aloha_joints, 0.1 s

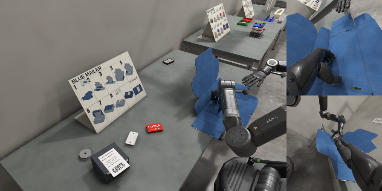R joints -26 53 8 115 118 -56 -85, 283 -240 798, 16 48 -86, 26 82 50, 30, tips 55 104 74, 27 144 97, 4 153 102, -18 145 97, -40 123 85. L joints 43 37 -56 115 57 -68 -4, 390 59 803, -2 3 -100, -42 91 3, 66, tips 14 -6 124, 21 -87 125, 4 -87 125, -12 -88 122, -27 -88 110. Torso joints 270. Base. Camera 198 1049 1550, 48 -64 -60, -79 -61 1
[0.743, 0.650, -0.978, 2.001, 0.991, -1.189, -0.075, 0.69, 0.014, -0.006, 0.124, 0.021, -0.087, 0.125, 0.004, -0.087, 0.125, -0.012, -0.088, 0.122, -0.027, -0.088, 0.110, -0.458, 0.930, 0.135, 2.002, 2.059, -0.978, -1.480, 0.31, 0.055, 0.104, 0.074, 0.027, 0.144, 0.097, 0.004, 0.153, 0.102, -0.018, 0.145, 0.097, -0.040, 0.123, 0.085, 0.270, 0.000, 0.000, 0.000]

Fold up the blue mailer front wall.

[0.741, 0.650, -0.978, 2.000, 0.990, -1.187, -0.075, 0.69, 0.015, -0.006, 0.124, 0.021, -0.087, 0.125, 0.004, -0.087, 0.125, -0.012, -0.087, 0.122, -0.028, -0.090, 0.110, -0.593, 0.887, 0.170, 2.082, 2.037, -0.939, -1.524, 0.31, 0.056, 0.103, 0.074, 0.027, 0.144, 0.096, 0.004, 0.153, 0.102, -0.018, 0.145, 0.097, -0.040, 0.123, 0.085, 0.270, 0.000, 0.000, 0.000]
